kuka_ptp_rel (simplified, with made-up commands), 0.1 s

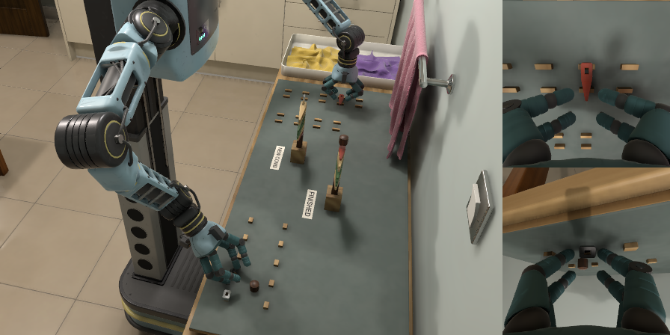R joints 53 84 -128 119 -38 -52 42, 312 -389 39, 69 -13 -71, 19 98 0, 31, tips 18 -24 131, 19 24 131, -19 24 131, -19 -24 131. L joints 61 63 -96 84 -101 57 27, 441 391 39, 0 0 -100, 100 5 0, 27, tips 19 21 109, 19 -22 109, -19 -21 110, -19 21 109. Torso joints 794. Base. Camera 527 -1064 976, -20 73 -66, 96 27 2

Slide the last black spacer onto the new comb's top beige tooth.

R: PTP_REL {A1 0.00, A2 0.08, A3 0.02, A4 -0.20, A5 -0.13, A6 0.23, A7 0.17}
R: GRIP(31.1)
L: PTP_REL {A1 0.06, A2 -0.14, A3 0.01, A4 0.18, A5 -0.16, A6 0.12, A7 0.35}
L: GRIP(26.8)
